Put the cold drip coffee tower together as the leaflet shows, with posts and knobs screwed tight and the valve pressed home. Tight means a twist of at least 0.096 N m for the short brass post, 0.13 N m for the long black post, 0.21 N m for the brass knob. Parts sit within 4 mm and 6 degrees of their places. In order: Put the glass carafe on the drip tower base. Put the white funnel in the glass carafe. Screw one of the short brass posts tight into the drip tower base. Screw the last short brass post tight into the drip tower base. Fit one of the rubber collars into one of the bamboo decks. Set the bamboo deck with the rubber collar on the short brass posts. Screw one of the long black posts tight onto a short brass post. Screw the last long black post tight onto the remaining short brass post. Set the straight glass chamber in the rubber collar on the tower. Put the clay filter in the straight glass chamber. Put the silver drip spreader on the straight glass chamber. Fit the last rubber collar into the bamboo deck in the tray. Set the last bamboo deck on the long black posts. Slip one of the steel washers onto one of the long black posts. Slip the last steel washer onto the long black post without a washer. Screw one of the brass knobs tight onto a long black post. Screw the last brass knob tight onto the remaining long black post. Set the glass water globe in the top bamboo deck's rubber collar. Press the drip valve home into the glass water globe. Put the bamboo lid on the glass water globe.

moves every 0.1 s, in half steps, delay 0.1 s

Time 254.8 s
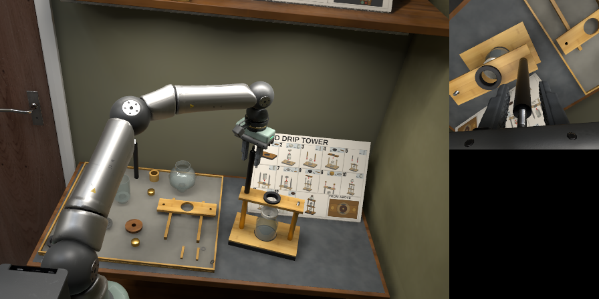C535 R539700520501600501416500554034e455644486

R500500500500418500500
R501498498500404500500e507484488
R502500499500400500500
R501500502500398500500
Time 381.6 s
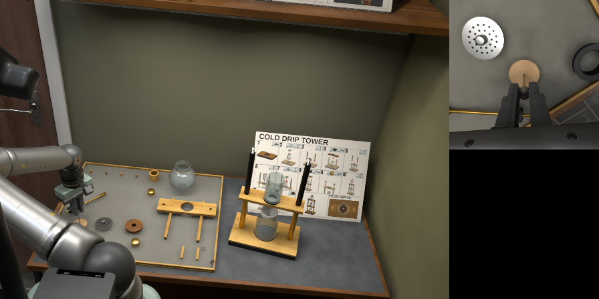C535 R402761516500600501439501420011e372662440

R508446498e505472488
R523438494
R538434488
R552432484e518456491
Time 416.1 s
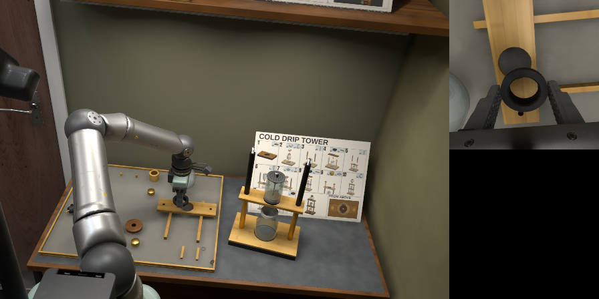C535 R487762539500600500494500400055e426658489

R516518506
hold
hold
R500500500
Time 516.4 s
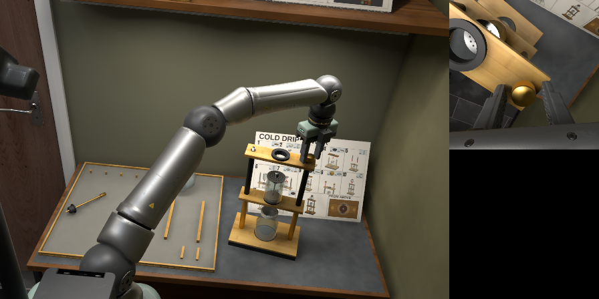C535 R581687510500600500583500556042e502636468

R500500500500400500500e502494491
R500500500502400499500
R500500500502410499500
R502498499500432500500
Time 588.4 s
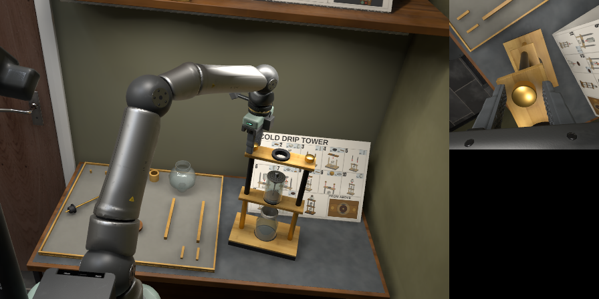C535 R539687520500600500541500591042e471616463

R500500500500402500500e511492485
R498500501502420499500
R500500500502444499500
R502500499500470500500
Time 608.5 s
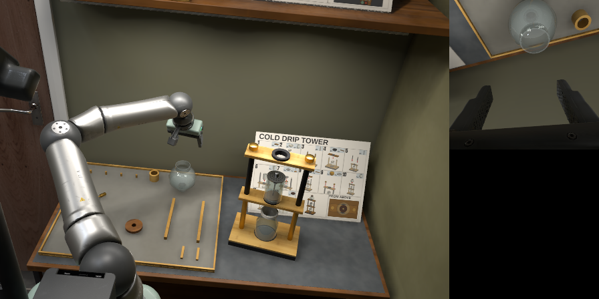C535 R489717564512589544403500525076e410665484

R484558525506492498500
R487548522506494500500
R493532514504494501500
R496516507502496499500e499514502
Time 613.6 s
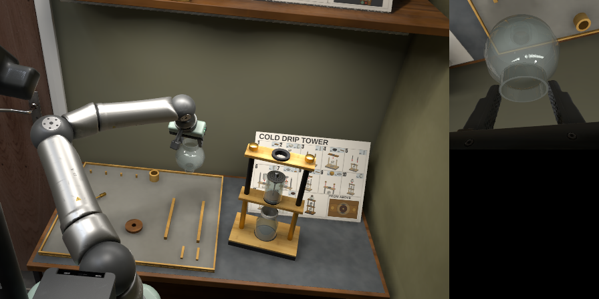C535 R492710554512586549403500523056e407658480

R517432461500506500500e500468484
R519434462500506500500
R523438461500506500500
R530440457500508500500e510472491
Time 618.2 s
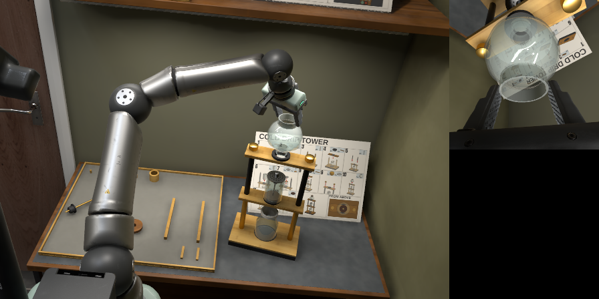C535 R562657516533586538424500565056e457632479

R500506500
R499506498
hold
R500500500
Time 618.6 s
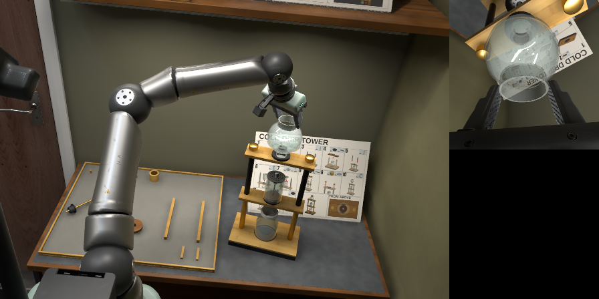C535 R562658516533586538424500565056e457632480

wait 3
R499500498
R500504500e500508506
R500506500
R500508500
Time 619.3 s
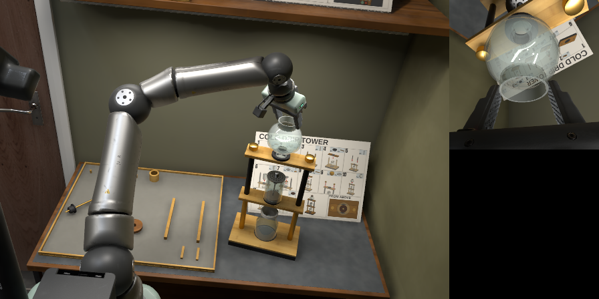C535 R562659516533586538424500565056e457633480

R499508498
R500506500
hold
hold
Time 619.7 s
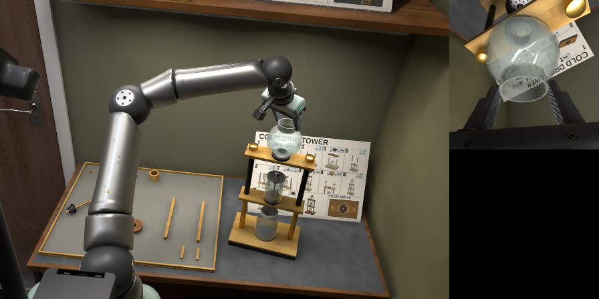C535 R562661516533586538424500565056e456633481

hold
R500500500
hold
hold
R498500501
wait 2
R499500498
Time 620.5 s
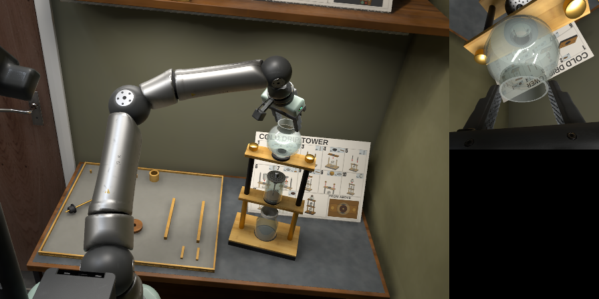C535 R562661516533586538424500565056e456633481

R499502498
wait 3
R500500500
hold
R500500500
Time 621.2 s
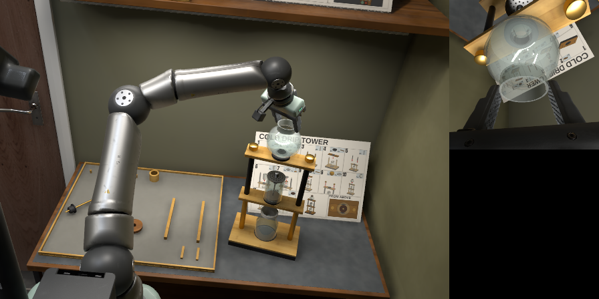C535 R562661516533586538424500565056e456633481

hold
hold
R500500500
R500502500
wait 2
R499498498
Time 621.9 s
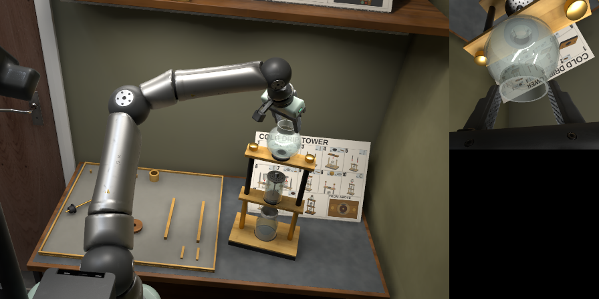C535 R562662516533586538424500565056e456634481

hold
hold
R500500500
R500502500
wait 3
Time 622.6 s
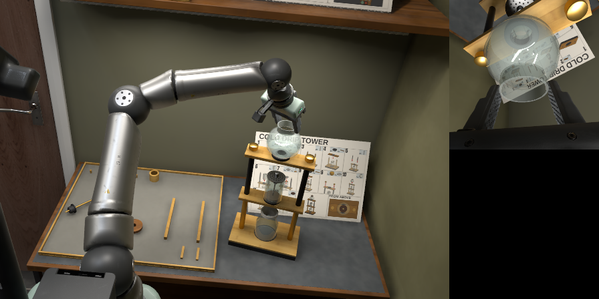C535 R562662516533586538424500565056e456634481

R500500500
hold
hold
R500500500
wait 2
R499500498
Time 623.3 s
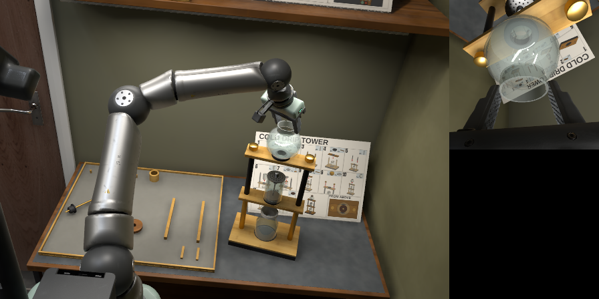C535 R562663516533586538424500565056e456634481

R499502498
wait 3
R500502500
hold
hold
R501502502500500500519
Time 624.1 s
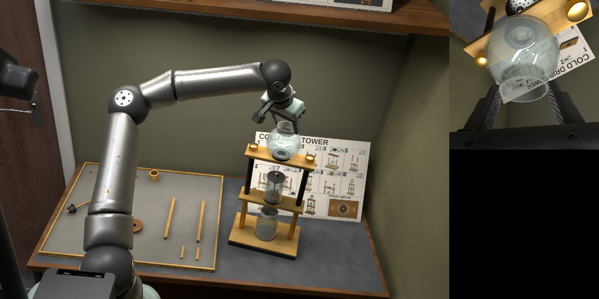C535 R562663516533586538424500565056e455634481

hold
R500500500
hold
hold
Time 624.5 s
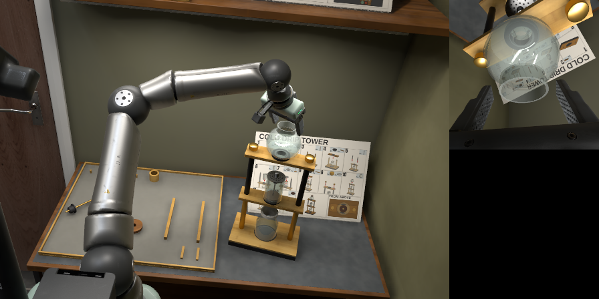C535 R562663516533586538424500565075e455634481

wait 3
R500494500
R498488499
R498482499
R498476499
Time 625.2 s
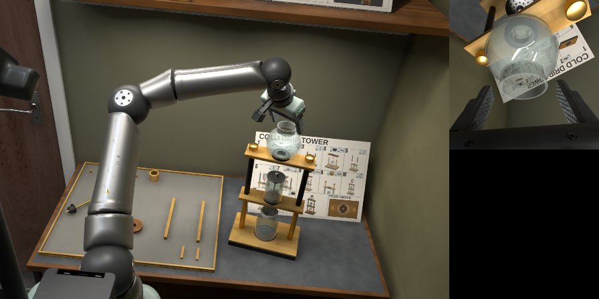C535 R561661516533586538424500565075e455633481

R499474496
R499476496
R498480499
R498486501e504500501
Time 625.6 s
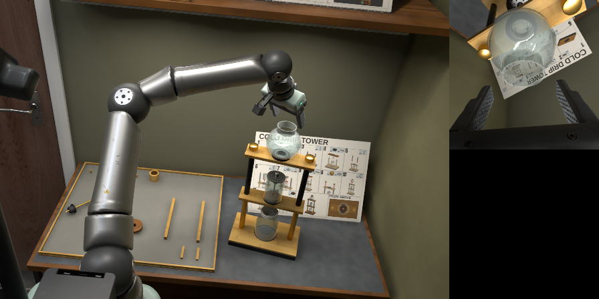C535 R561656515533586538424500565075e456631479

R500492500
hold
R500500500
hold
hold
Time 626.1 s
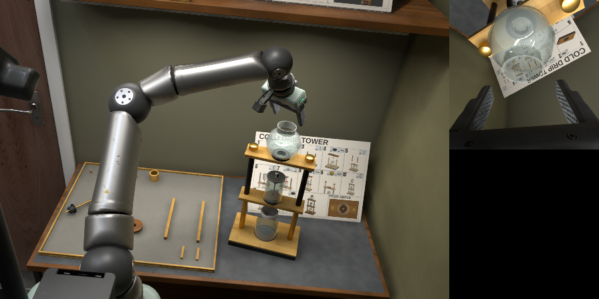C535 R561655515533586538424500565075e457631479

hold
R479502499496490499500
R455504501491480496500
R430504502484470494500
R412506504480464493500e432498493
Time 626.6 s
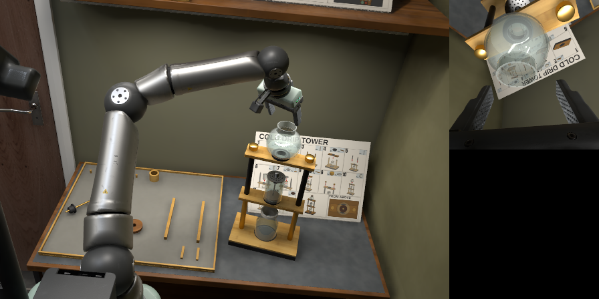C535 R556655515531587538419503559075e453630479

R404506504479460491500
R404506504479458491500e426502486
R408508503479458491500
R411516509480458493494
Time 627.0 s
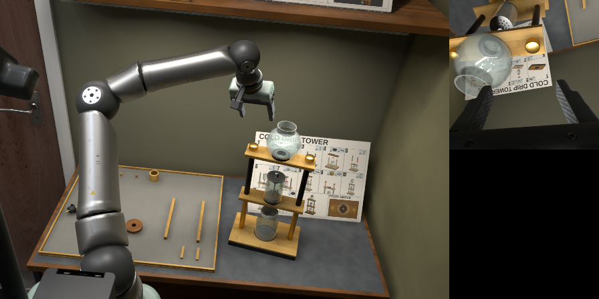C535 R536656516527590533406516531075e437630476

R415528514482456494500
R422540516484454496495e447510485
R425548520484452496500
R426552523484452496495
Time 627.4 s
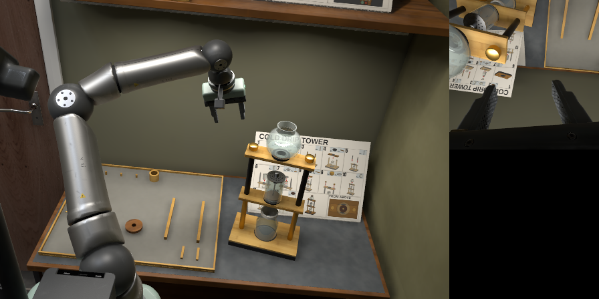C535 R519661518522593529403523500065e423631472

R426552523486452495500
R426552523486452495495
R423552522484454496500e459514486
R423552520484454496495
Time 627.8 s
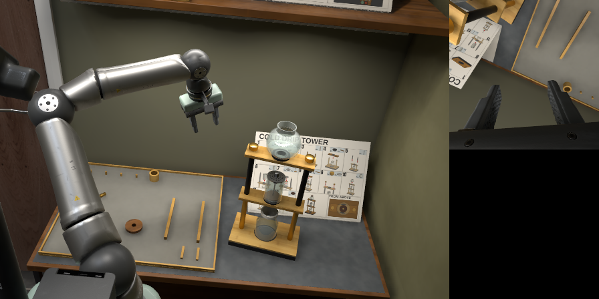C535 R501674524515596525413525458055e413632467

R425552522486452495500
R427550521486452495496e465514486
R425550522486452495500
R424552524486452495495
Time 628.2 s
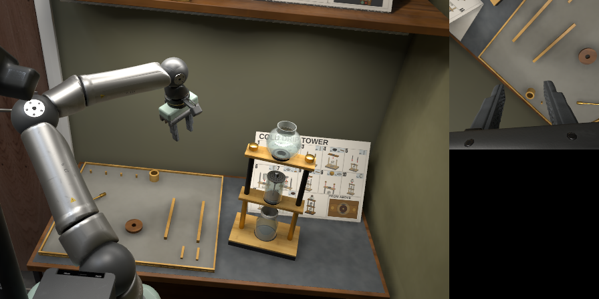C535 R484685528511598519435522427046e405636464

R425550522486452495500e473518491
R427552521487452497500
R427554523489454499500
R430556524492456502497e485518498
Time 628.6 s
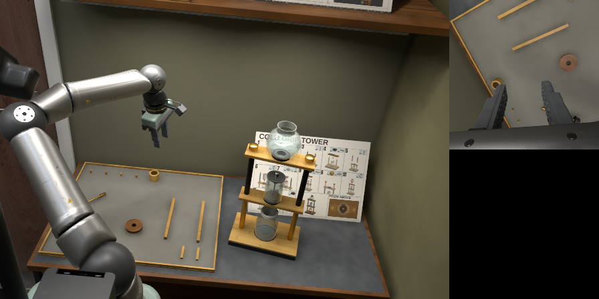C535 R467697534509599512467514407041e398639462

R430558526493458504500
R433560528493458504500
R433560528493458504500
R432560526493458506500e492522510
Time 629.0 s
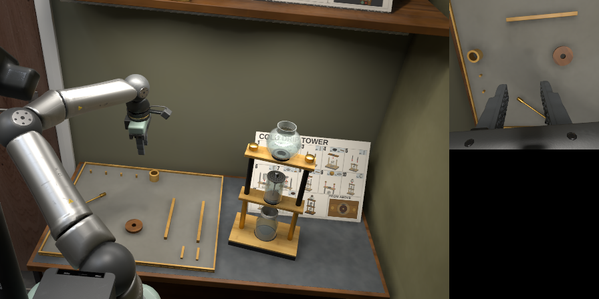C535 R454708539504600509495509400038e396643462

R432558526495458505500
R432556526495458505497
R432558526495458503507
R432558526495456503500e499534519
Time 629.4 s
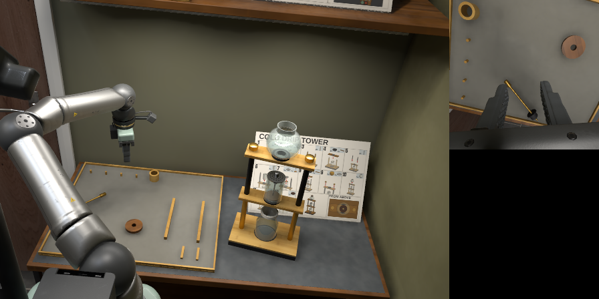C535 R437723545498600503531504405038e395648465

R432558526493456506500
R435556527493458506497
R439558526495458505500e502542524
R446562522495462503500
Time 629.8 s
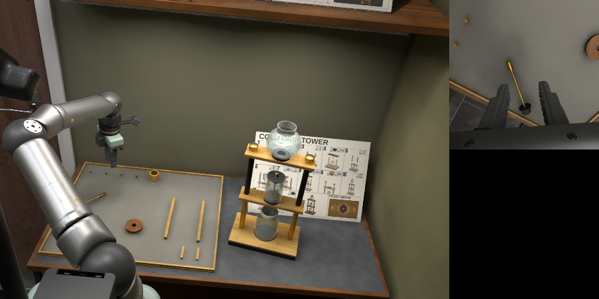C535 R422736551495600497561500421032e395656470

R464566513497478503500
R483566506
R494564502
R500562500e496536507
